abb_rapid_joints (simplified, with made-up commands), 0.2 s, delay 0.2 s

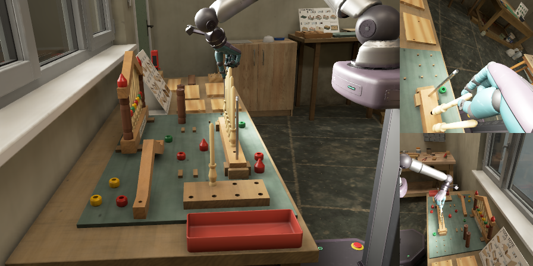R joints 57 56 53 88 106 -94 -33, 450 -306 251, -3 -5 -100, -67 -74 6, 0, tips 15 37 124, 16 57 126, 7 45 63, -10 43 56, -22 42 51. Torso joints 731. Base. Camera 583 987 510, -2 -94 -35, -100 3 -3
MoveAbsJ [57.3,56.4,53.0,87.9,105.9,-94.0,-33.5], v10, fine, tool0;
g_MoveTo 0.0;
Set_thumb [15.2,36.6,124.2];
Set_index [15.8,57.4,125.7];
Set_middle [6.8,44.6,62.8];
Set_ring [-10.3,42.9,56.2];
Set_little [-22.0,42.2,50.7];
Set_torso [731.4];
Set_base [0.0,0.0,0.0];

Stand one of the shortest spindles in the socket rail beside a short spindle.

MoveAbsJ [56.9,58.1,51.9,88.5,104.9,-92.6,-31.9], v50, fine, tool0;
Set_thumb [17.1,50.3,119.4];
Set_index [17.8,43.9,120.8];
Set_ring [-10.4,43.2,56.2];
Set_little [-21.6,42.2,50.6];
